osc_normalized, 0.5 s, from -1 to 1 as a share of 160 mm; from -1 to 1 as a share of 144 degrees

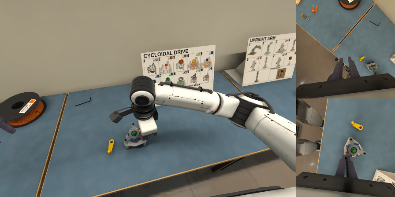R 375 -31 94, 0 0 -100, 99 16 0, 7. L 330 311 305, 0 0 -100, 82 -58 0, 21. Base. Head -9 48. Camera 148 -12 576, 66 -10 -74, -15 -99 0

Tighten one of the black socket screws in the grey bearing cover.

[0.003, 0.005, 0.000, 0.000, 0.000, 0.111, 0.80, 0.000, 0.000, 0.000, 0.000, 0.000, 0.000, 0.67, 0.000, 0.000, 0.000, 0.000, 0.000]
